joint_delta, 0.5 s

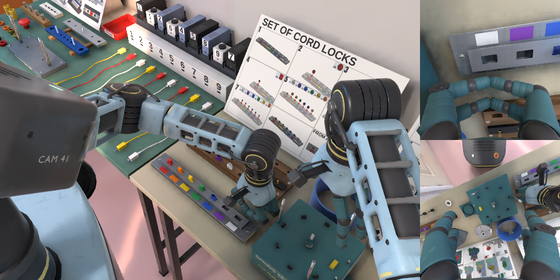R joints 89 1 -73 72 -96 106 161, 471 56 249, 0 0 -100, 0 100 0, 112, tips 19 -66 131, 19 66 131, -19 66 131, -19 -66 131. L joints 43 50 -62 103 -120 87 151, 441 226 2, 0 0 -100, -24 97 0, 0, tips 19 6 108, 19 -6 108, -19 -6 109, -19 6 108. Torso joints 680. Base. Camera 158 -196 791, 26 63 -73, 92 -40 -2

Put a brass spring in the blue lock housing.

L518510515525522532507500t500499499i500503498m500503498r500497498 B500500500
